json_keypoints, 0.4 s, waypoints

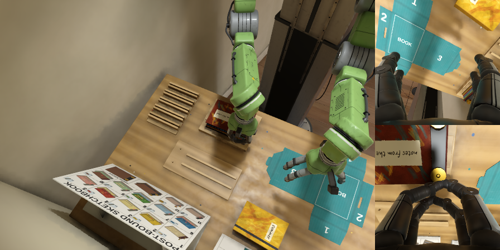R 394 48 69, 1 0 -100, -28 96 0, 0, tips 17 5 140, 18 7 146, -18 -3 142, -18 -8 148. L 397 304 168, 0 0 -100, 61 -79 0, 126, tips 18 74 147, 18 -74 147, -18 -74 147, -18 74 147. Base. Camera 779 252 1014, -28 -36 -89, -66 75 -9
{"right": {"points": [393.3, 47.8, 189.2, 396.9, 38.6, 69.2, 391.4, 57.8, 69.2], "thumb": [16.7, 4.9, 140.0], "index": [18.4, 6.8, 146.2], "middle": [-18.4, -2.7, 141.7], "ring": [-18.4, -7.7, 147.9]}, "left": {"points": [396.6, 303.6, 288.1, 441.2, 246.1, 168.0, 351.9, 361.7, 168.3], "thumb": [18.3, 73.6, 146.9], "index": [18.4, -74.2, 146.7], "middle": [-18.4, -74.5, 146.7], "ring": [-18.4, 74.4, 146.6]}, "base": [0.0, 0.0, 0.000]}

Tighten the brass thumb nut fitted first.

{"right": {"points": [388.3, 45.4, 184.7, 391.2, 35.5, 64.7, 385.6, 54.7, 64.7], "thumb": [18.5, 14.8, 134.8], "index": [18.4, -24.2, 126.4], "middle": [-18.4, -25.7, 127.8], "ring": [-18.4, 27.4, 124.8]}, "left": {"points": [396.2, 303.3, 288.5, 440.9, 245.9, 168.3, 351.6, 361.5, 168.7], "index": [18.4, -74.1, 146.8], "middle": [-18.4, -74.4, 146.8], "ring": [-18.4, 74.3, 146.7]}, "base": [-0.1, 0.0, 0.000]}
